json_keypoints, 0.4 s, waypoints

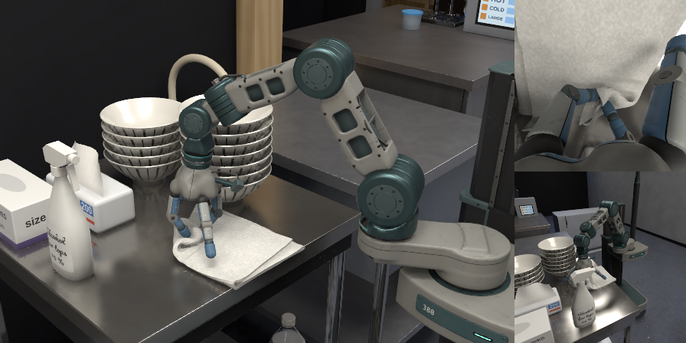R 327 -516 856, 8 -3 -100, 90 -42 9, 12, tips 0 -15 158, 124 0 138, 0 15 158, -125 0 138. Camera 1116 430 1583, -65 -62 -43, -69 72 1
{"arm": {"points": [317.5, -511.9, 975.5, 312.7, -509.1, 854.5, 341.5, -522.5, 857.3], "thumb": [0.0, -15.4, 157.8], "index": [124.2, 0.0, 137.9], "middle": [0.0, 15.5, 157.9], "ring": [-124.5, 0.0, 137.6]}}

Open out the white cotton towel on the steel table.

{"arm": {"points": [321.4, -513.8, 974.9, 321.8, -513.4, 854.4, 339.9, -521.8, 856.1], "thumb": [0.0, -6.6, 157.5], "index": [124.1, 0.0, 138.0], "middle": [0.0, 5.7, 157.6], "ring": [-124.4, 0.0, 137.7]}}
